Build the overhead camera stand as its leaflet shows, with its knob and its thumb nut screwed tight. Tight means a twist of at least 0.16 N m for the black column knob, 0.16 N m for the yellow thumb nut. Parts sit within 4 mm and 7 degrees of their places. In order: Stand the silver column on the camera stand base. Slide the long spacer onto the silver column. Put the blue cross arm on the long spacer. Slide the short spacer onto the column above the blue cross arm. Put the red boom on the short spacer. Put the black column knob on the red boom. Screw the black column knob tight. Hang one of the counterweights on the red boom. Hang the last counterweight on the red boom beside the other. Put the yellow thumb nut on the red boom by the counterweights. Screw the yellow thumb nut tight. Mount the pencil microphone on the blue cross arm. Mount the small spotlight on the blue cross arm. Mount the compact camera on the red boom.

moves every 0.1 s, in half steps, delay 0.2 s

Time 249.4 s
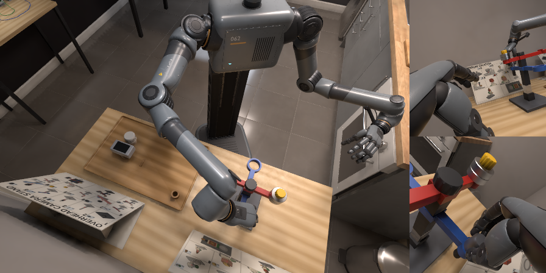C560 R530688282501600500599499488024t517525624i525564625m506566624r486542556e462635359 L646694348430567474530561574096t517513622i529394623m506393625r482393621e627690438

Rt500495500i501507500m500506500r500499502
Rt500495500i501508500m500506500r500499505
Rt500497500r500498506
Rr500498506
Ri500502500m500502500r500499505
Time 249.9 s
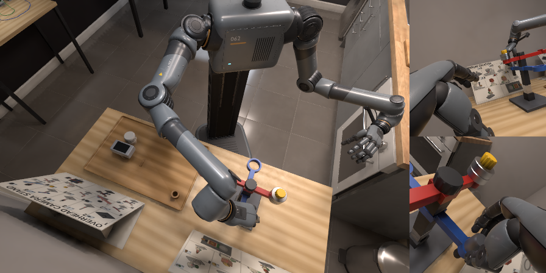C560 R530689282501600500599499488035t517520624i526572625m506572624r487541561e462635359 L646694348430567474530560574096t517513622i529394623m506393625r482393621e627690438

R500492500t500494500i501507500m500507500r500500504
R497482501t500493500m500507500
R493468500
R486456501500498500500m500502500
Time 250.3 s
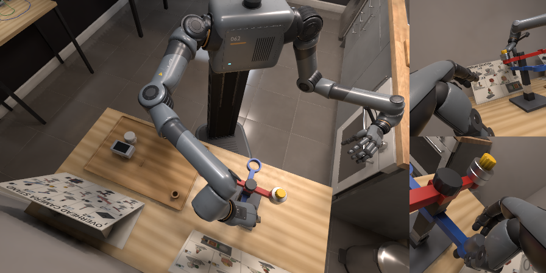C560 R529687282501600500599499488046t516516624i526578625m506578625r487540566e462634359 L646694348430567474530560574096t517513622i529394623m506393625r482393621e627690438

R465454505500496500500
R443460511500494500500
R419474520500492500500
R405486528500490500500t500498500i500503500m500503500e443488532
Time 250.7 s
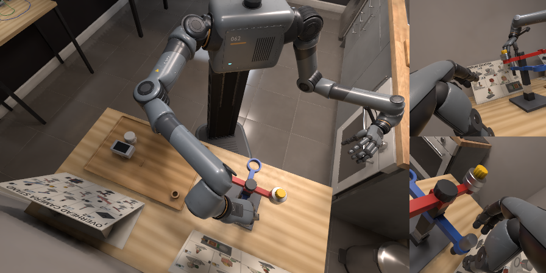C560 R522678283501600500600499491050t516513624i527580625m506580624r487540566e456631361 L646694348430567474530561574096t517513622i529394623m506393625r482393621e627690438

R400496537500490500500t500492500i501508500m500508500e434484543
R402502545502490501500t500488500i501512500m500512500e435488548
R406512554502490501500
R414516557502490501500
